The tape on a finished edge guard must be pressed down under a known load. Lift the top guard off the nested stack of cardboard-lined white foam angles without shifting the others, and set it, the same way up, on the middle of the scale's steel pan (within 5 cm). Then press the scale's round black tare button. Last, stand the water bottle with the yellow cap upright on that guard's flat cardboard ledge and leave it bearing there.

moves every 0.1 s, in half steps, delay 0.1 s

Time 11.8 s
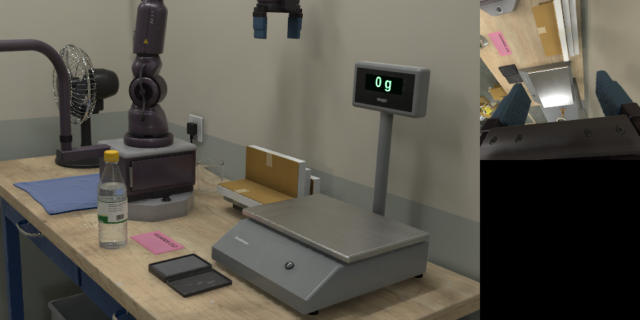C513 R525514633500600500582500558094e451474644

hold
R500508502
R498524502498500498500
R497548507493500495500
R496574509490500492500
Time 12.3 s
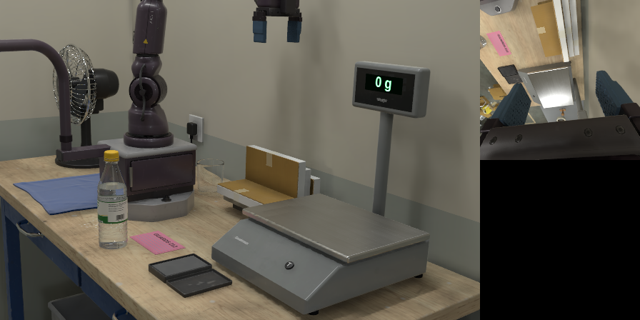C513 R525519634501600498582500558094e450473644

R496592511488500490500
R496602513486500491500
R496608513486500491500
R496610513486500491487
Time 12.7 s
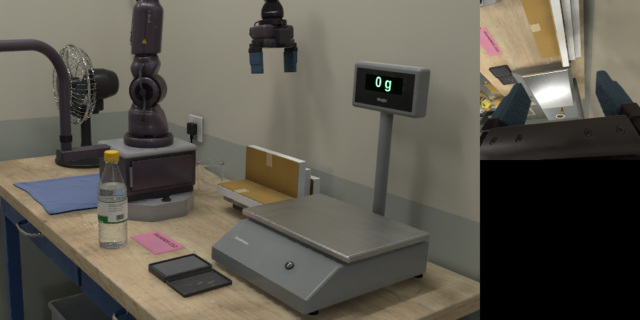C513 R524544636509599486582500557092e448473645

R496608511485500489500
R496608511485500489484
R498604509488500490500
R499596506488500490494
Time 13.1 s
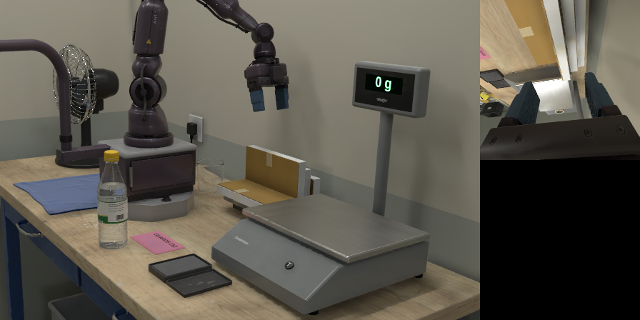C513 R524564638515596477582500557066e455474645

R499576504490500492500
R499554504495500495500
R500530500497500496500
R500510500
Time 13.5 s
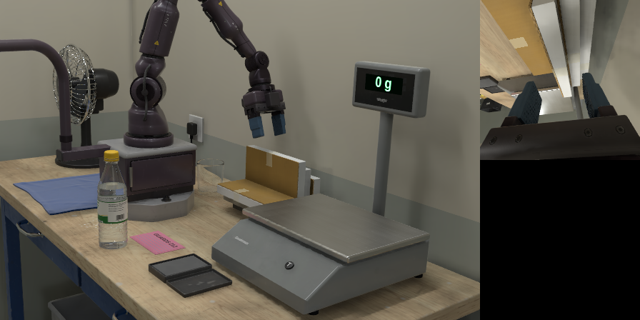C513 R524577639520594472582500558060e464476645

hold
hold
R500502500500500500497
R500512498500500500507
R500526498500500500495
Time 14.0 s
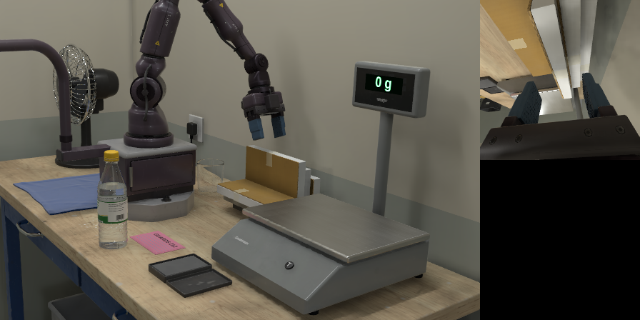C513 R524577639520594472582500558057e465476645

R500542498
R500550498e546516495
R498542500
R498528500
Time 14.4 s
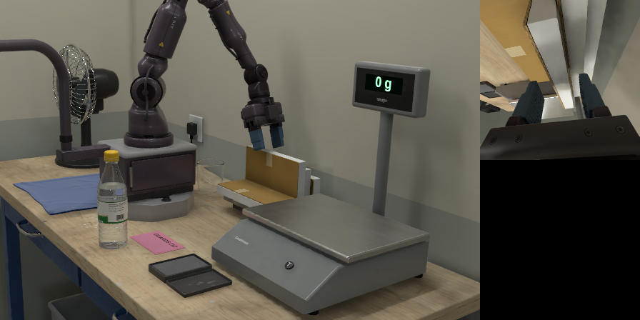C513 R524586638520594472582500557052e473479644

hold
R500504500
hold
R500500500500500500462
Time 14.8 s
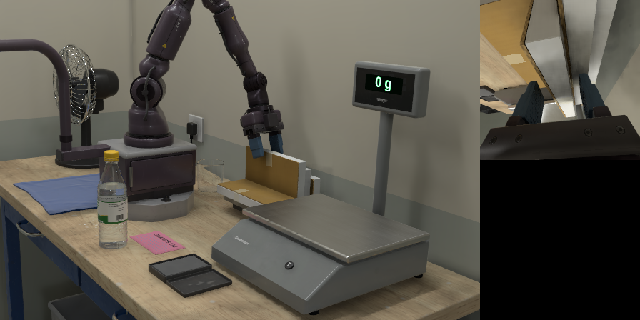C513 R523589639520594472582500558052e475479645

hold
hold
hold
hold
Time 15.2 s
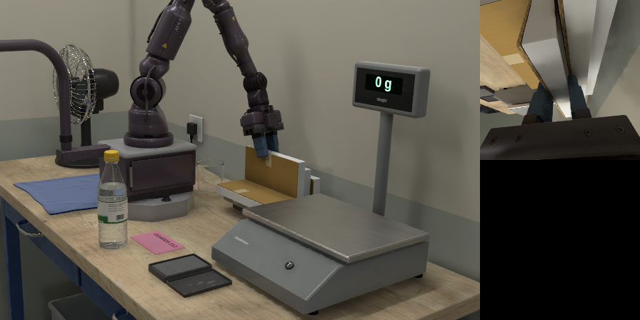C513 R523589639520594472582500558024e475479645

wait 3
R497486496
R495470495
R490446492
R489428486500498500500
R493422473500496500500
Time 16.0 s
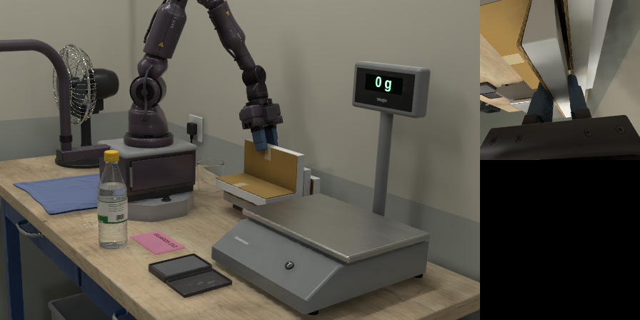C513 R522580637520594472582499558024e463475644

R500426459
R513440444498498502500
R527458429498498502500
R540478414498496500500
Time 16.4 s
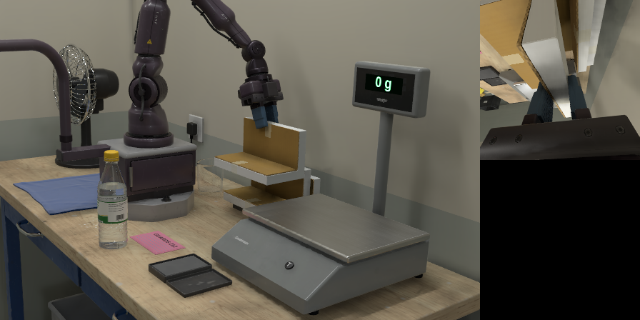C513 R523566627520594473581500559024e455474643

R548492407
R552498404500496500500
R552500402
R552502402498498498500
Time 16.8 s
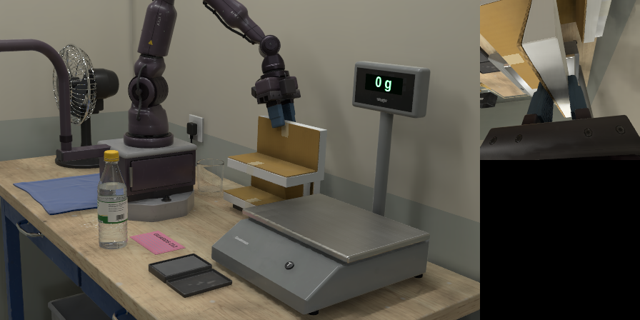C513 R533564607520594474579500561024e465476636

R554502403498496498500
R554502403
R552502404
R551506408500496500500
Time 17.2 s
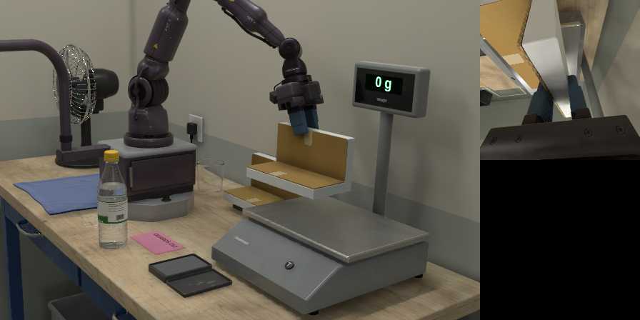C513 R544564586521594474578500563024e476482626

R548512413
R543522422
R538530433498498498500
R527528452
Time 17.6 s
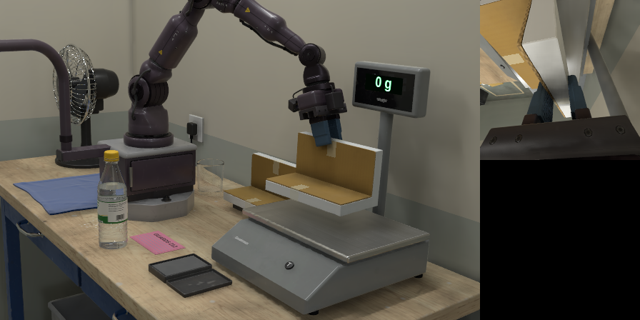C513 R554567568521594474577500564024e485492615

R516524470
R508514488
R504506497500498500500
hold
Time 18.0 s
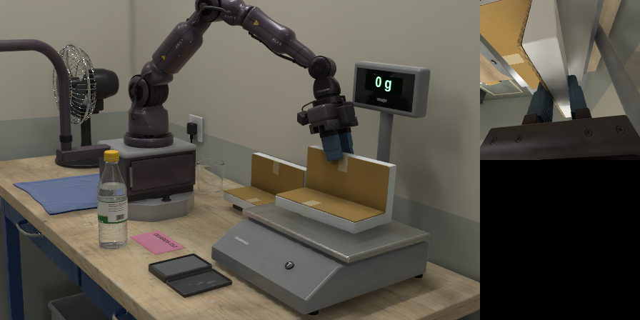C513 R557571563522594474576500565024e487495612

hold
R500508502
R500518502
R500520500
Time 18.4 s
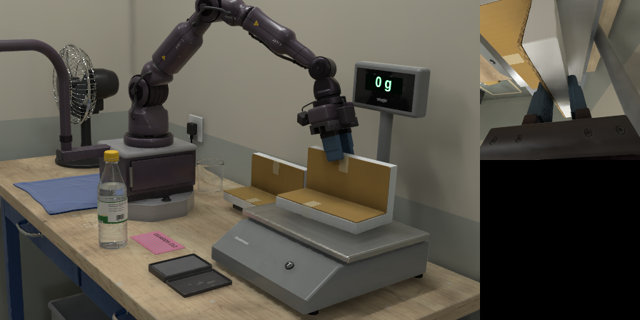C513 R557573563522594474576500565024e488496611

R500514500
R500506500
hold
hold
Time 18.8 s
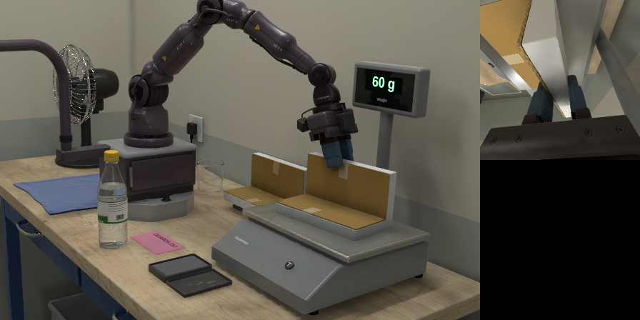C513 R557575563522594474576500565024e488497611

R500502500500500500524
hold
hold
hold
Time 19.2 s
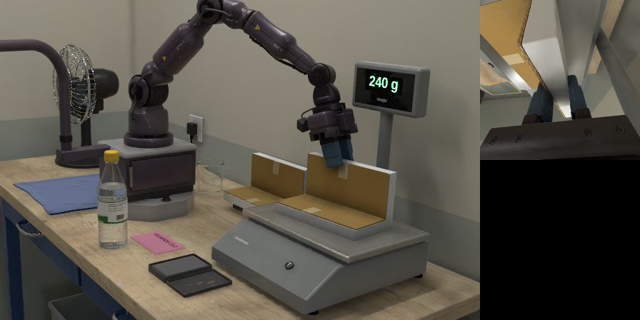C513 R557575563522594474576500565024e488497611

hold
hold
R500490500
R500476500
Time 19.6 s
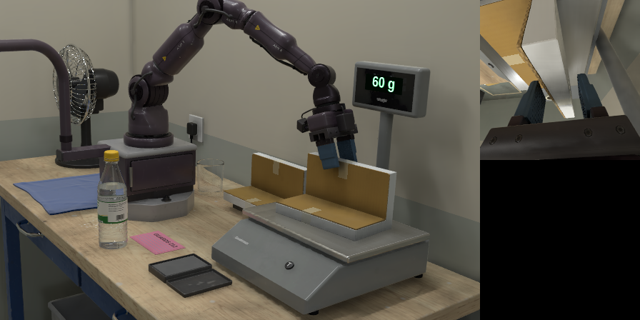C513 R557575563522594474576500565048e488496611

R500462498
R494452493
R486458482
R477476466500498502500
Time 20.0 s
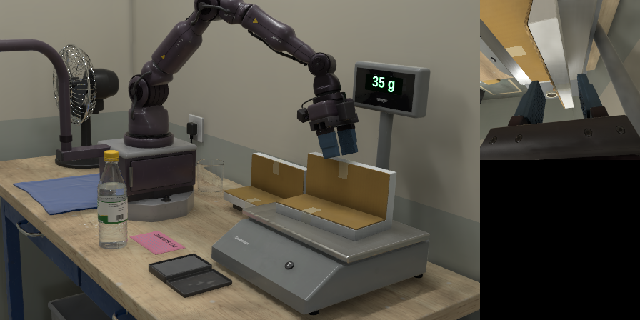C513 R556567562523594474576500565048e485494612

R464496444503496504500
R450508426503492505500
R442516416501492506500
R439522412501492506500
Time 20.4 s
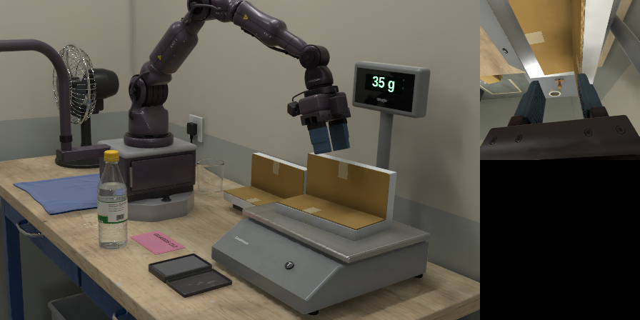C513 R547566549521595476573501568048e481496604

R439530412503492505500
R440534414503492505500
R442542416501492506500
R445548417501492504500
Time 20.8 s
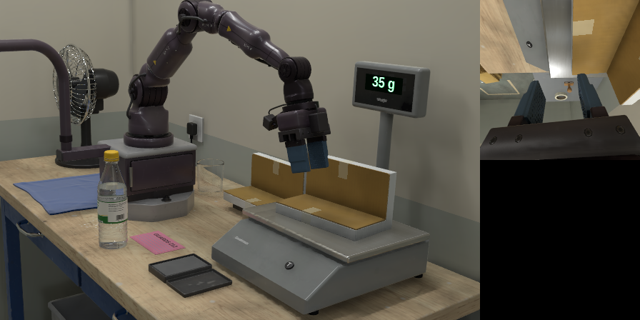C513 R534573530518596479569503573048e477504593

R445556421501492504500
R448560425501492506500
R454566432501492506500
R461572440501492506500
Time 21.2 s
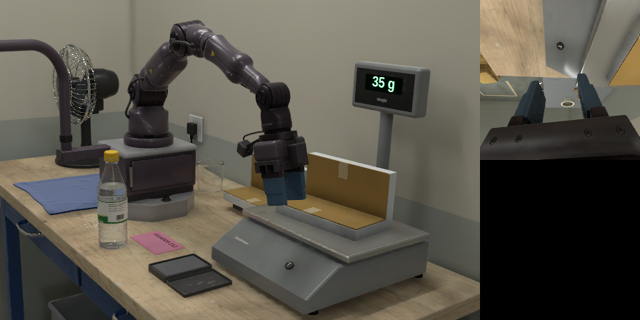C513 R522585514515597482564504577048e475519582

R475574456501494504500
R491574475501494504500
R504564491501494504500
R511548502
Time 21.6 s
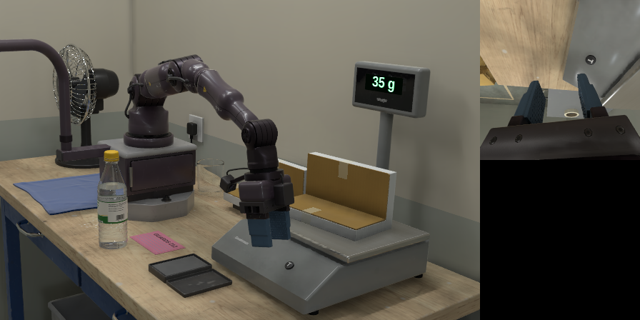C513 R518601506513598484559505580048e476536577

R509528506
hold
R502502502
hold
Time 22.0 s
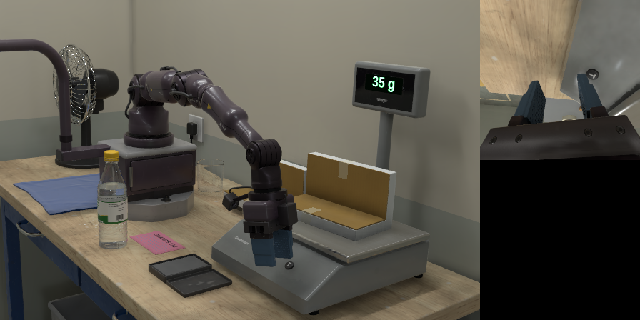C513 R519606507513598484559505581048e477538577

hold
R505508503
R509516506
R512520510
R512520508
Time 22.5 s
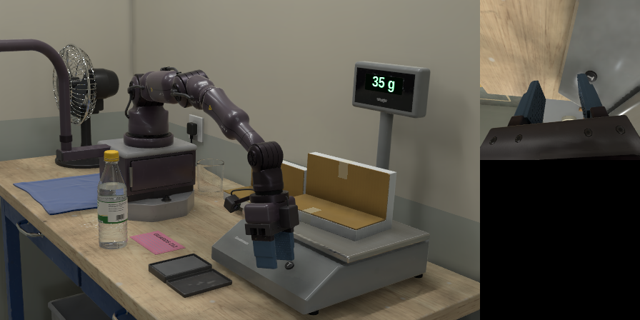C513 R521609508513598484559505581048e478539577

R509518506
R505512505
R503506504
hold
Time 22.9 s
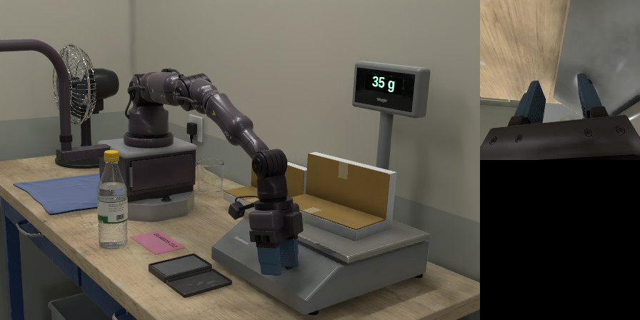C513 R522611509513598484559506581048e479540577

hold
R496492499
R487478495
R473456495500502498500
R459440500497502495500
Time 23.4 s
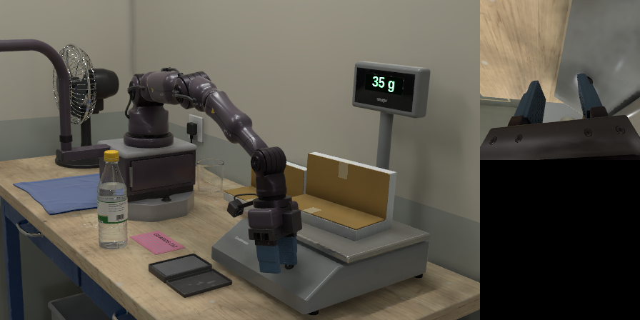C513 R519606508513598484559505580048e477535577

R447436519497502495500
R435442540497502495500
R429446553497504495500
R426448558496504493500
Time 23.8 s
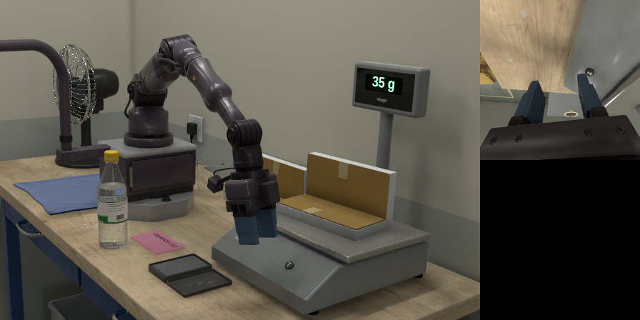C513 R508595514517597481561505579048e465511582

R427450562496504493500
R427452562497504495500
R427454562499504494500
R425456562499502494500
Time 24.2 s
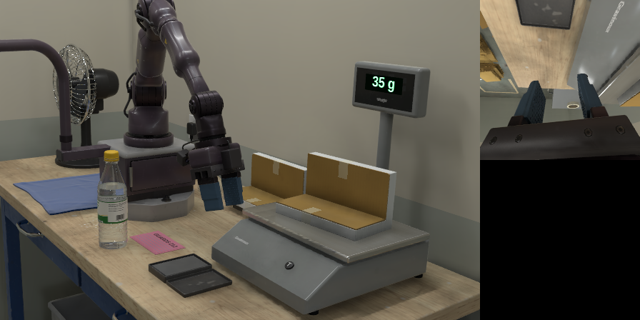C513 R491583529522595477564504577048e452493594

R423458562497502495500
R423458564497504495500
R423460564498504492500
R423464562498504492500
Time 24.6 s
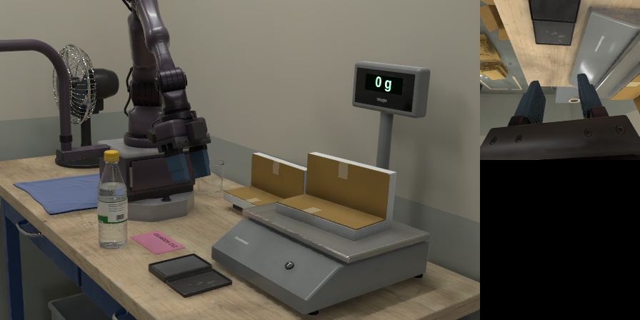C513 R476575541525593474566504575048e441482610

R421468565497502495500e482466585
R419472565497502495500e505470587
R419474565497504495500e519476582
R419478565496504493500e521484575
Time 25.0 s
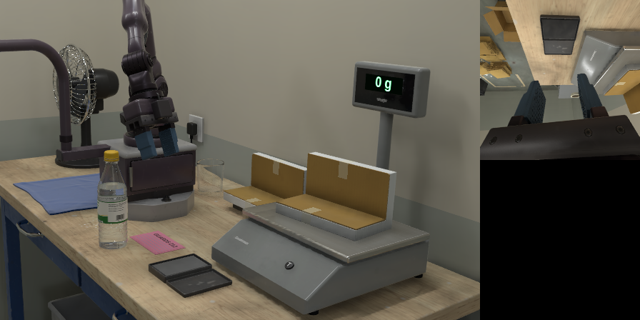C513 R459568555529591471568502574048e441475629

R420482567496502493500
R419486565496502493507
R422494561499502494500
R431502555499502494511
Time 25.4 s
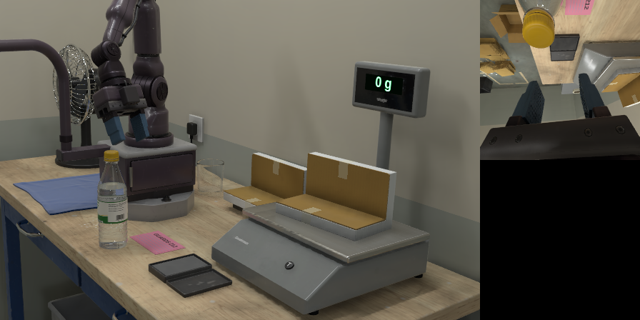C513 R442565570532589467570501572055e445473641

R451510539497502495500
R468512523
R484508509
hold
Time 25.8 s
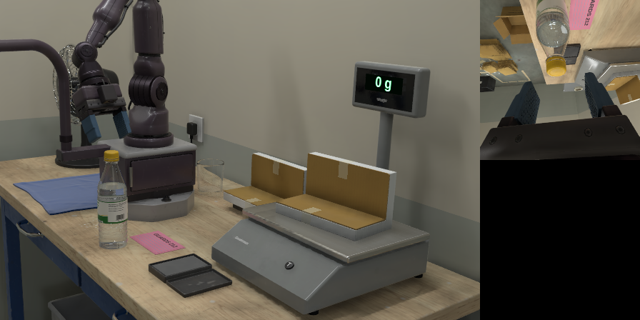C513 R433567577535587465571500571066e444473642

hold
hold
R505514493500500500497
R510530488500500500492
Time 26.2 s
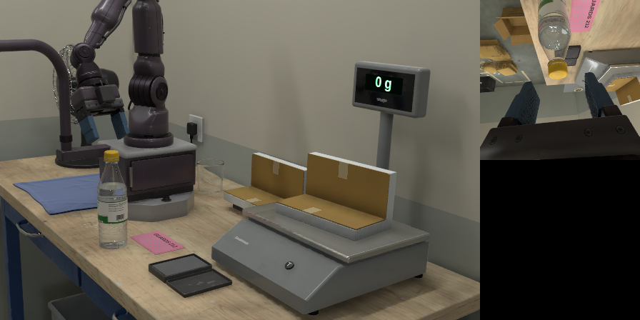C513 R433569576535587466570500571058e443473641

R513544485
R515548483e485508446
R513540485e494508450
R508528490
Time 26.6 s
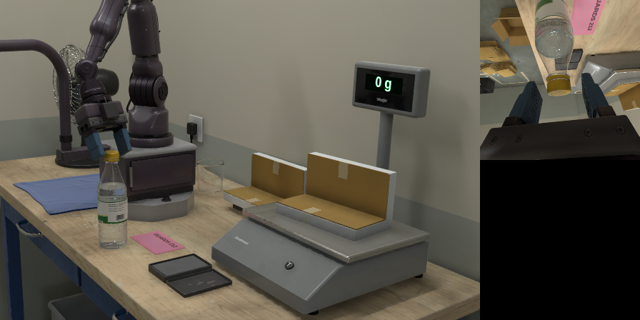C513 R436577573535587466570500571058e440475630

R503514495
hold
hold
R500500502500500500460
hold
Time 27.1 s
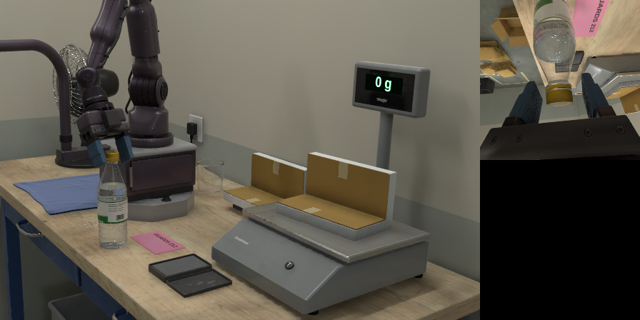C513 R437579573534587466570500571058e440475628

hold
hold
hold
hold
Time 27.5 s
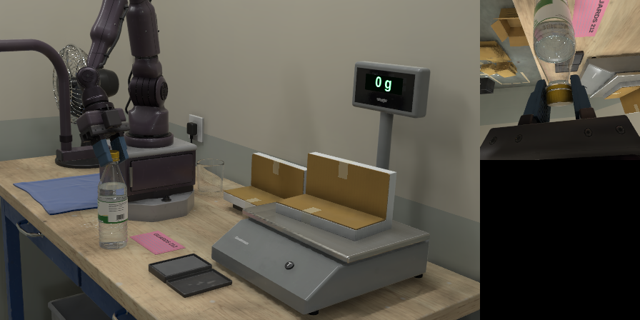C513 R437579573534587466570500571031e440475628

hold
hold
R504484497
R507466496
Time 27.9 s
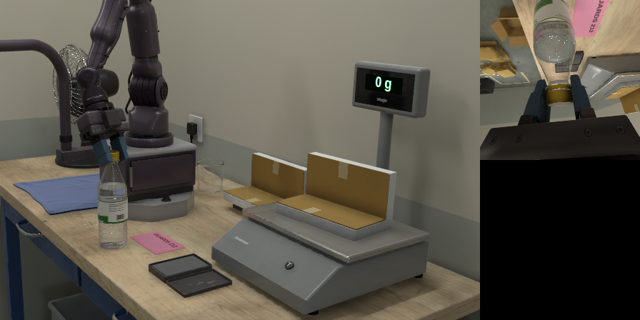C513 R437579573534587466570500571031e440475629

R515440495
R525420493
R539410490
R553412487
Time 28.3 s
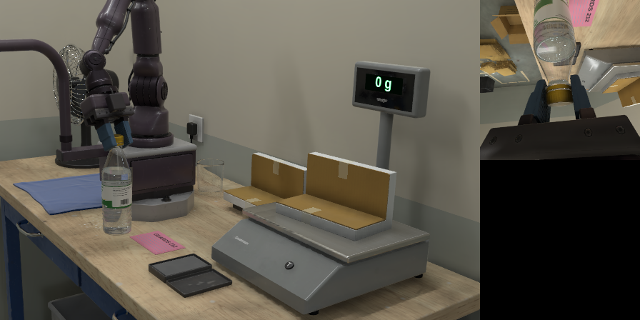C513 R441565572534588466570500571031e444473644

R568422482500498498500
R579432478
R591446476
R598460472
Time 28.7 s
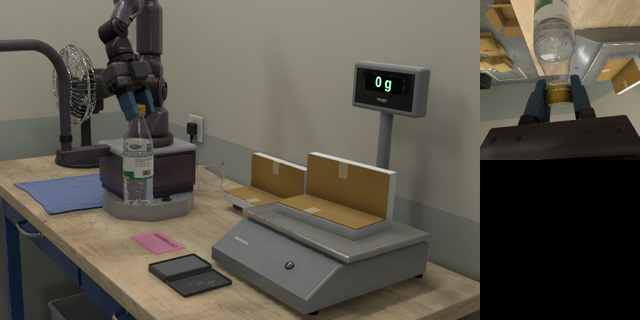C513 R459549567535588466570500572031e446474651

R604472471
R606476470
R606480470500498500500
R607482472
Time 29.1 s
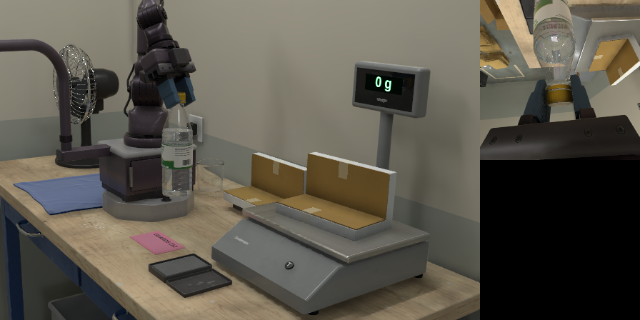C513 R479544561535588466569500572031e447473644

R609484472
R609486472
R609488472
R609490472500498498500
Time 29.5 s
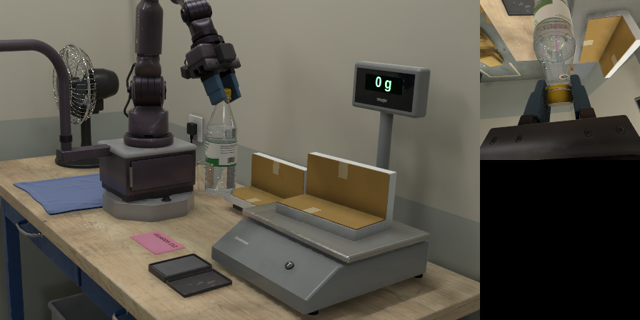C513 R502541555535588467569500573031e450475631

R609492474
R609494474
R609496474
R607500476
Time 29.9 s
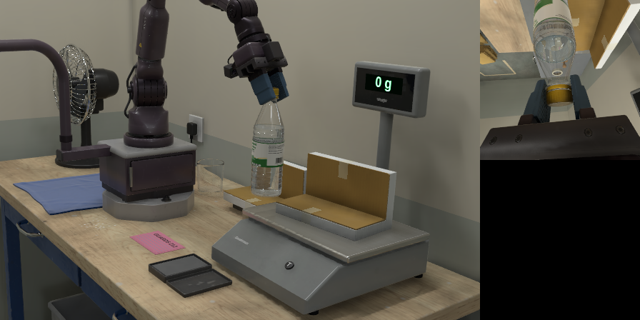C513 R526540549535588467568500573031e460480617

R602504481
R591508486
R568508492
R543508500
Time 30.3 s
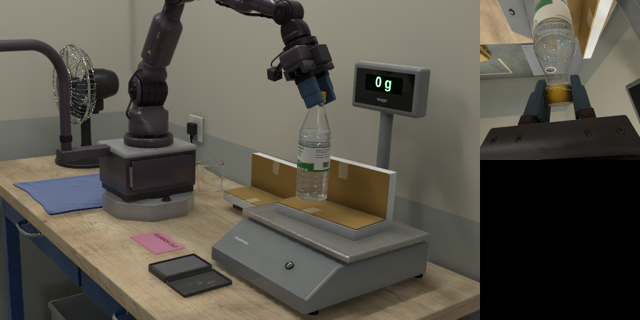C513 R548541546536588467568500573031e472488608

R518506500498498500500
hold
hold
hold
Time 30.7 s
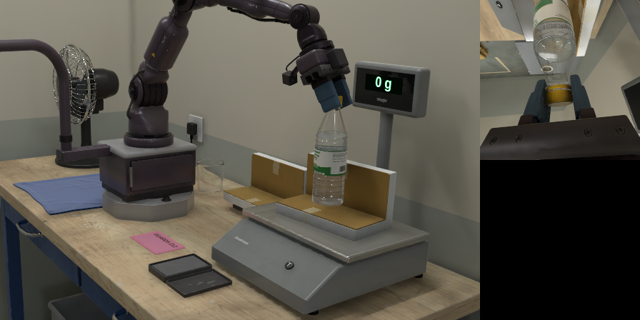C513 R550542546536587467568500574031e474490608

R502508502
R505518505
R505520505
R500514502
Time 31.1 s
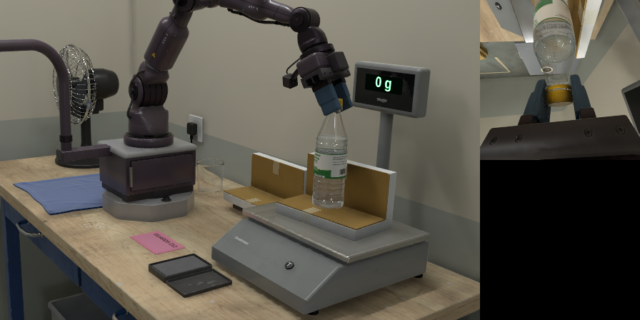C513 R551545547536587467568500574031e475490608

hold
R500500500
R500498500
hold
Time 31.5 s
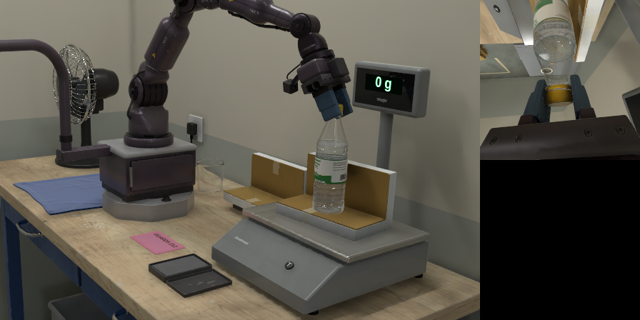C513 R551547547536587467568500574031e475490607

R500500500500500500540
R500500500500500500540
R500500500500500500538
hold
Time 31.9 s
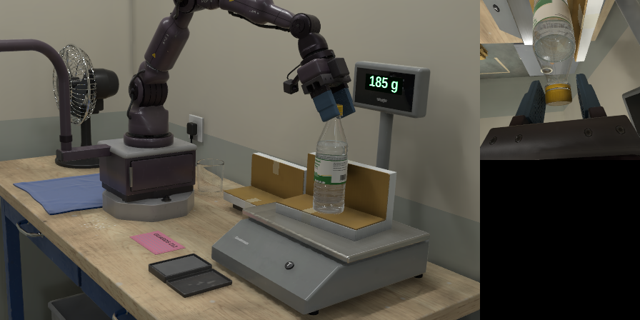C513 R551547547536587467568500574067e475490607

R496500503
R489494508
R479484518
R462472534
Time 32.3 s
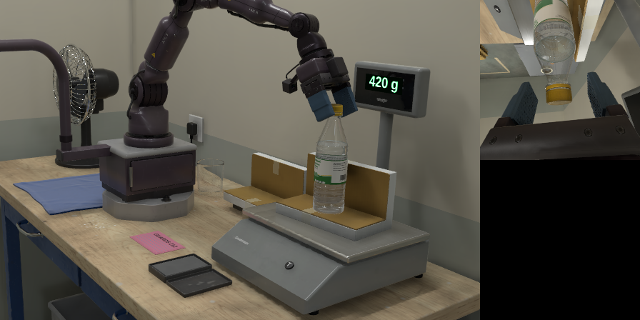C513 R550546548536587467568500574072e473488609

R448460547
R443454552
R443456552
R455468542
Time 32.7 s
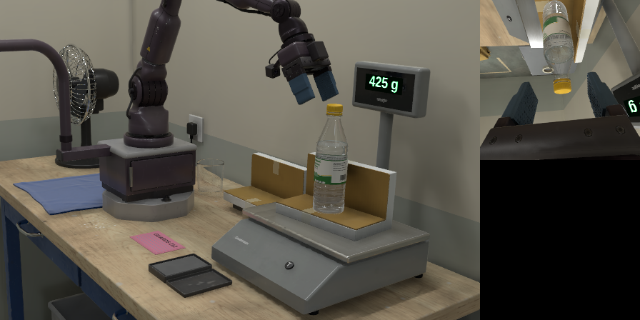C513 R539537558536587466568500574072e462479621

R471478526
R486490513
hold
hold
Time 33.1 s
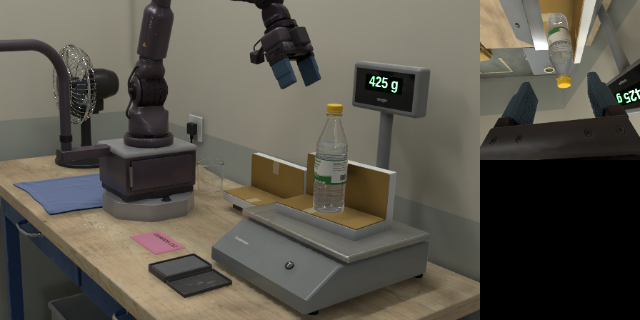C513 R534533563536587467568500574072e459477626

R500500500
hold
hold
hold
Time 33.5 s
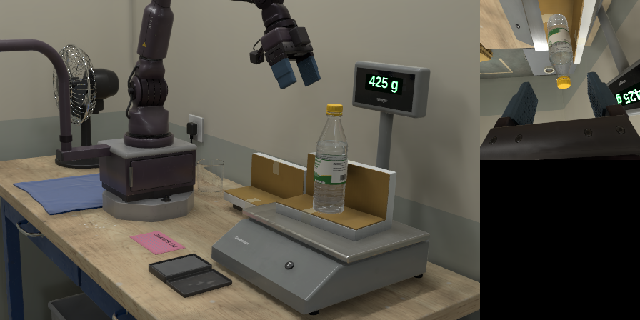C513 R534533563536587467568500574072e459477626

hold
hold
hold
hold
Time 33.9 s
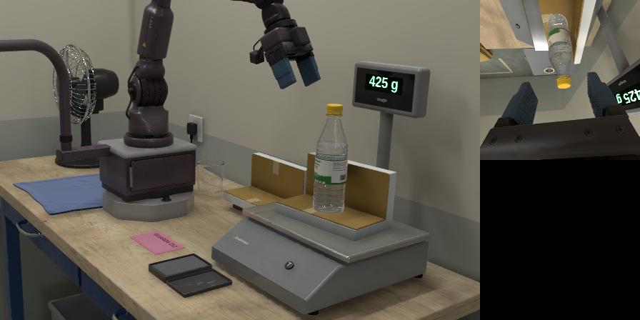C513 R534533563536587467568500574072e459477626

done
